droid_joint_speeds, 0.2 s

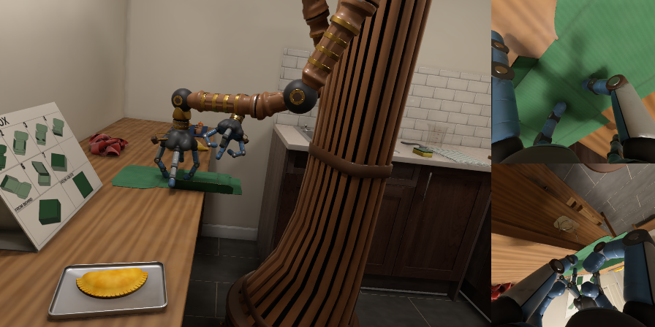R joints -2 -37 18 112 48 -61 -98, 347 -249 895, 44 43 -79, 22 80 56, 15, tips 0 0 178, 34 0 132, 0 34 132, -34 0 132. L joints -32 16 -5 70 1 -85 -158, 546 -91 860, 1 0 -100, 97 -25 1, 52, tips 0 37 179, 144 0 159, 0 -35 179, -146 0 158. Torso joints 657. Camera 733 1163 1297, -33 -90 -28, -94 30 13

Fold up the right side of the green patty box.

[-0.03, 0.08, -0.08, -0.16, -0.07, 0.11, -0.04, 0.92, 0.000, 0.000, 0.000, 0.000, 0.000, 0.000, 0.000, 0.000, 0.000, 0.000, 0.000, 0.000, 0.00, -0.01, 0.00, 0.05, 0.00, -0.04, 0.00, 0.58, 0.000, -0.012, 0.000, 0.000, 0.000, 0.000, 0.000, 0.000, 0.000, 0.000, 0.000, 0.000, 0.000]
